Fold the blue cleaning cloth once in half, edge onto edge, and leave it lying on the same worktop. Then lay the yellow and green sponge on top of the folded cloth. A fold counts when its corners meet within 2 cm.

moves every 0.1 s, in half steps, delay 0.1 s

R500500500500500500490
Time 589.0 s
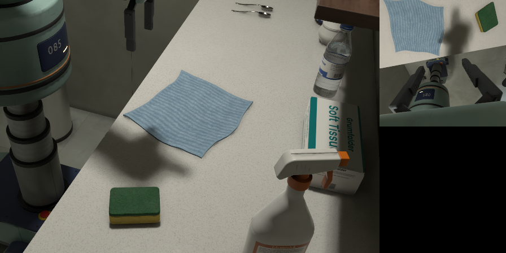C541 R482606435500600500471500404080e423494487

R508508509500502500500
R524520526500504500479
R546538548500508500500
R568554570500512500475
R581568584500514500500
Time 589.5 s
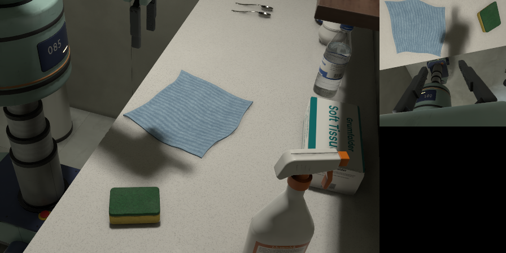C541 R485608438500600500470500405059e424495487

R590574591500514500489
R591576594500514500500
R593576595500516500489
R591578594500516500500
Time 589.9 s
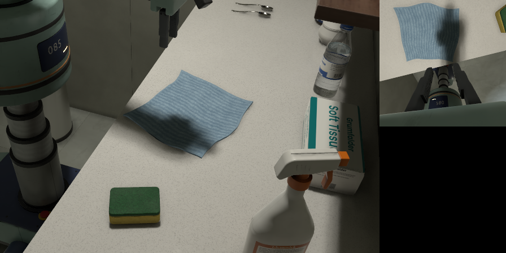C541 R497619450500600500463500407038e435500489

R591582594500516500496
R588586592499514497500
R585592588499514497500
R579598583499514497500
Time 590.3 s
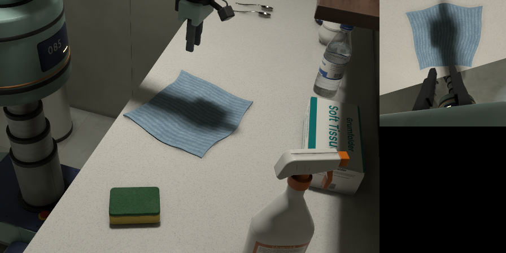C541 R513633465499600500455500411024e451510494

R575606578500516500500
R563610567500514500500
R549608551500514500500
R533596535501510498500
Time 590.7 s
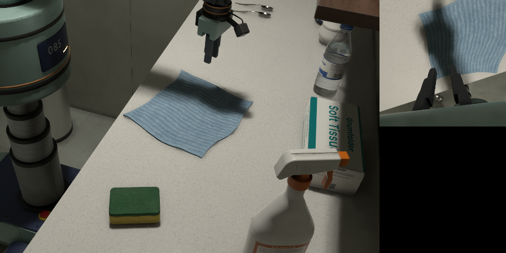C541 R523646476499600500449500414024e460519497

R519578520501508498500
R509554512
R504532505
R501514503
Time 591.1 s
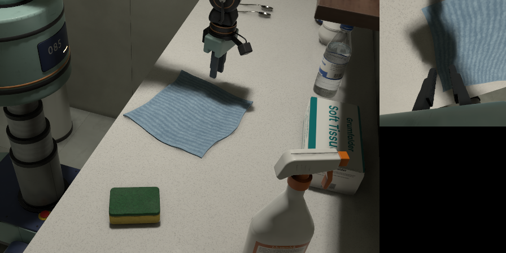C541 R527659480500600500445500417024e468528499

hold
hold
R500502500
R500516500
R499534502
